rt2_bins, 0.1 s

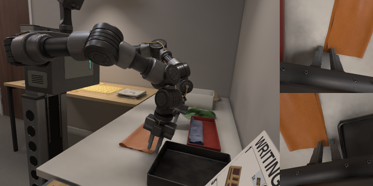R 585 -134 803, -21 5 -98, 98 -1 -21, 20. L 589 140 803, -20 -25 -95, -98 0 21, 20. Base. Camera 765 -765 1161, -36 91 -22, 93 38 5

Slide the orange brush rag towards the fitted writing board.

0 130 128 130 128 128 128 209 129 128 130 128 128 128 209 128 128 128
